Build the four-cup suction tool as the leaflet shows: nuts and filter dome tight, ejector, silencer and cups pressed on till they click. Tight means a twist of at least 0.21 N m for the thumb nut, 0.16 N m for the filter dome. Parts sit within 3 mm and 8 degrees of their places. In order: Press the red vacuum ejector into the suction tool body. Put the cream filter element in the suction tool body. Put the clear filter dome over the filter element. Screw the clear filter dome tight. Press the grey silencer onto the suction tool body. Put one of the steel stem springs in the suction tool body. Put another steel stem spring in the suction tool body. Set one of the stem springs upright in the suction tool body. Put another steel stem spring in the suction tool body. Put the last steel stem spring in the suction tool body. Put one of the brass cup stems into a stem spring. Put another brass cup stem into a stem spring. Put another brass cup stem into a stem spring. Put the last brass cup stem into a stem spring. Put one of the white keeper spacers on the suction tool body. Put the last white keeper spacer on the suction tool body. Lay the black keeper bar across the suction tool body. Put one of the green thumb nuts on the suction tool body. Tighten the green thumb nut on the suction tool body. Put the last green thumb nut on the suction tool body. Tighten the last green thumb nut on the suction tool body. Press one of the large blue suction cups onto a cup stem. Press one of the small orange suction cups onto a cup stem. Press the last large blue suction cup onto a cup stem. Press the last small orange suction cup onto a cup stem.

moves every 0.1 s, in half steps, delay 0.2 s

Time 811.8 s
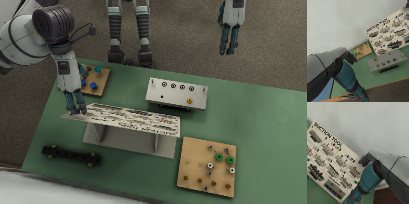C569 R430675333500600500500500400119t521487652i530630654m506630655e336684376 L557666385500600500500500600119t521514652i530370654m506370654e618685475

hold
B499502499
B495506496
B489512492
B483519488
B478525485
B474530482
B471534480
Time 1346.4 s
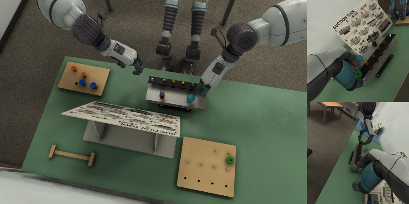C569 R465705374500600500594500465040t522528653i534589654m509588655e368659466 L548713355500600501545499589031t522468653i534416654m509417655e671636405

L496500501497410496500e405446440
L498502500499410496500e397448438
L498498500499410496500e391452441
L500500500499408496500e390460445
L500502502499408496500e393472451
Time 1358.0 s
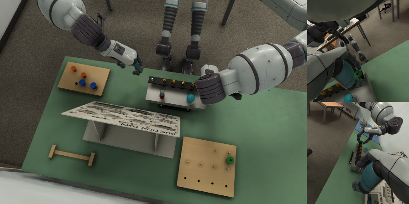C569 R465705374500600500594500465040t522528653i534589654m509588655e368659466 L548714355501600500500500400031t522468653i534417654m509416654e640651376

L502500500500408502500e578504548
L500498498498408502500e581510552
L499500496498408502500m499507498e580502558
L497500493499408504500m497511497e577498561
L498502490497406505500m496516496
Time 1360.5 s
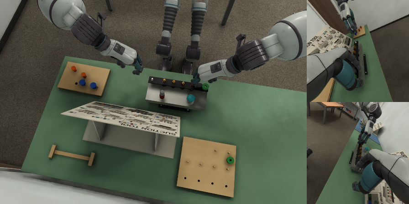C569 R465705374500600500594500465040t522528653i534589654m509588655e368660466 L547713361502600505599498513030t522468653i534416655m508419654e674645405

L500492500m501495501
L498490500
L498488500
L500486500
L500488500m500502499
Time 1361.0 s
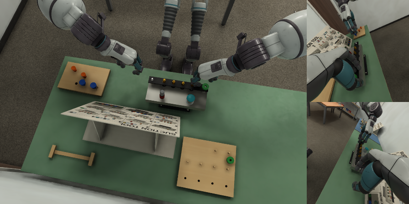C569 R465705374500600500594500465040t522528653i534589654m509588655e368660466 L547711361502600505599497512033t522468653i534416655m510413656e674644405

L500490500m500503499
L500492500
hold
hold
hold
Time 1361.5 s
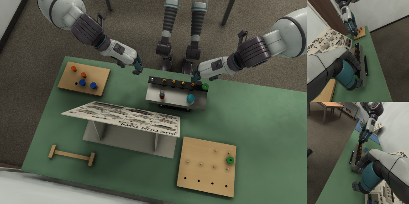C569 R465705374500600500594500465040t522528653i534589654m509588655e368660466 L547709361502600505599497512032t522468653i534416655m510416655e674643406

L501500496498486500500
L500500492498470500500
L500500490496462501500
L500500490496462501500
L500498490496462501500
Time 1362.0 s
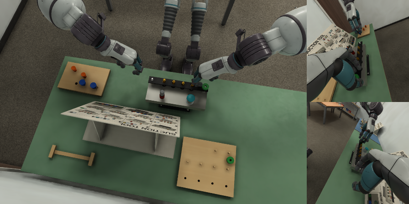C569 R465705374500600500594500465040t522528653i534589654m509588655e368660466 L547709360501600505596498528032t522468653i534416655m510416655e675641408

L500498488498462500500
L500500488498462498500e499484504
L500500488496462499500
L500502490496462499500
L502500491496462499500
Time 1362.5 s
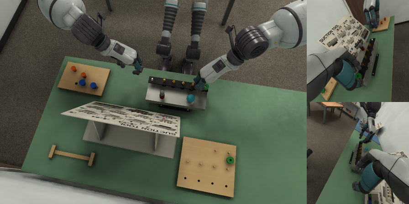C569 R465705374500600500594500465040t522528653i534589654m509588655e368660466 L547709356500600503581498558032t522468653i534416655m510416655e675637409

L500498492496462499500
L501500494498462498500
L499500496498462500500e486486488
L500500500498462500500e483488487
L500500502500462498500e479484484
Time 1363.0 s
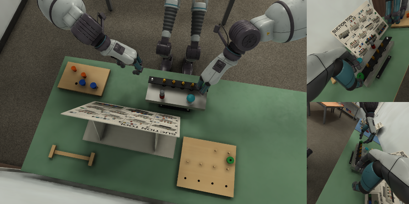C569 R465705375500600500594500465040t522528653i534589654m509588655e368660466 L548709354500600501558499582032t522468653i534416655m510416655e672632408

L500502502500462498500e472478483
L498500500500462498500e470476481
L498500500500462498500
L500500500500462498500
L500500500500462498500
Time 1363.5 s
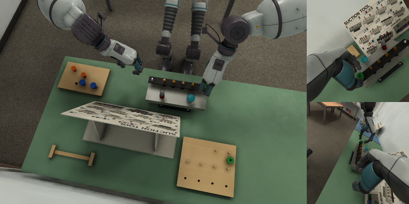C569 R465705374500600500594500465040t522528653i534589654m509588655e368660466 L548709355500600501528499596032t522468653i534416655m510416655e666628404

L500502502500462498500
L498502502500462498500
L498502500500462498500
L498500500500462498500e457480476
L500500500500462498500e457482476
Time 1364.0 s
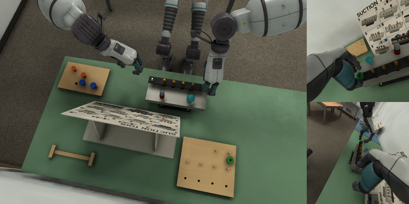C569 R465705374500600500594500465040t522528653i534589654m509588655e368660466 L548709355500600500495500600032t522468653i534416655m510416655e656621399

L500502500500462498500
L500500500500462500500
L498502502502462500500
L498504500502462498500
L498506498502462498500
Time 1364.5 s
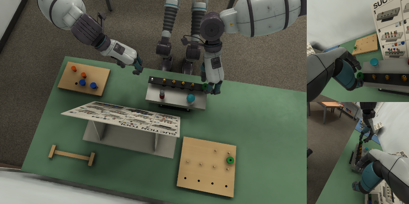C569 R465705374500600500594500465040t522528653i534589654m509588655e368660466 L548709355499600500462499592032t522468653i534416655m510416655e646616394

L500510498500464498500e457496476
L500510500500466498500e468512471
L500506500500478498500e482516479
hold
L500500500
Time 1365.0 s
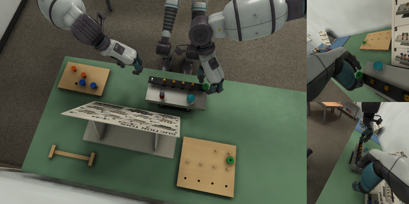C569 R465705374500600500594500465040t522528653i534589654m509588655e368660466 L548711355500600500437500578032t522468653i534416655m510416655e637616388

hold
hold
L500504500
L500506498
L502508500
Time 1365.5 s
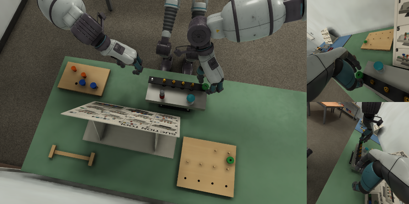C569 R465705375500600500594500465040t522528653i534589654m509588655e368660466 L548711355500600500437500577032t522468653i534416655m510416655e637617388

L502508500
L502508500
L500506500
L500504500
hold
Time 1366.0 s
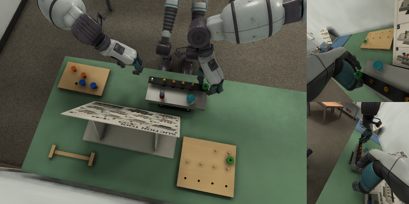C569 R465705374500600500594500465040t522528653i534589654m509588655e368660466 L548713355500600500437500578032t522468653i534416655m510416655e636617388

hold
Lt500497500i500505500m500504500
Lt500495500i500506500m500506500
Li500506500
Lt500496500i500507500m500506500
Lt500501500i500502500m500506500
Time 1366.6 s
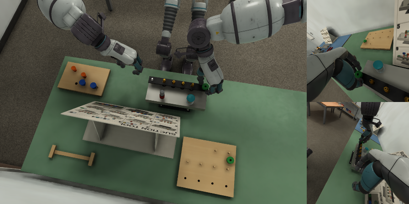C569 R465705374500600500594500465040t522528653i534589654m509588655e368660466 L548713355500600500437500578025t522465653i534421655m510420655e636618388

Lt500499499i500503499m499501499
L500502500t500491498i499505498m499503498
Lt501483496i498509497m499506497
Lt502479495i498510497m500508497
hold
Li498511497m500509497
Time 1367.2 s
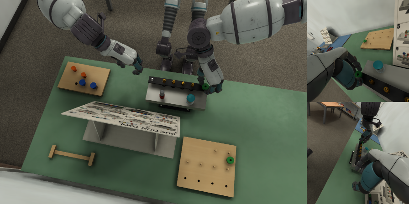C569 R465705374500600500594500465040t522528653i534589654m509588655e368660466 L548713355500600500437500578020t521464653i534423655m509423654e636618387

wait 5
L500500500500506500500
L500500500500512500500
L500502500500522502500
L500502500500532502500
L500502500500540500500
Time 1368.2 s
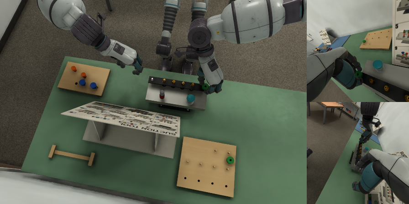C569 R465705374500600500594500465040t522528653i534589654m509588655e368660466 L548713355501600500441500581019t522463653i534423655m509424655e639618389

L500502500500546500500e553520521
L500502500500550500500e559526523
L500502500500550502500e562528527
L500500500500550502500e560528529
L500500500500550502500
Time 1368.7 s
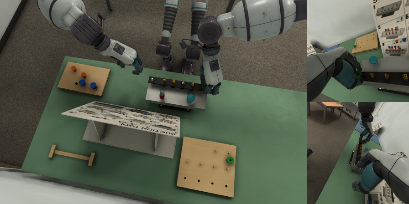C569 R465705375500600500594500465040t522528653i534589654m509588655e368660466 L548713355501600500475500597019t522463653i534423655m509424655e651622394

L500502500500550502500
L500502500500550502500
L500500500500550502500
L500500500500550502500
L500502500500550502500t500481494m499507496e546534528
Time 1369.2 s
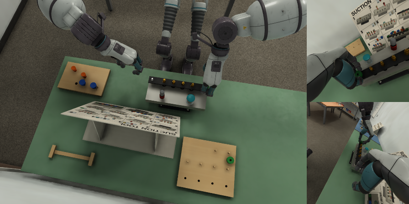C569 R465705375500600500594500465040t522528653i534589654m509588655e368660466 L548713355501600500518500598019t522463653i534423655m509424655e664629401

L500502500500550502500e541534525
L502502500500548502500e535530524
L500502500502548502500e526522520
L500500500502550502500e521520516
L500500500502550502500e516518511
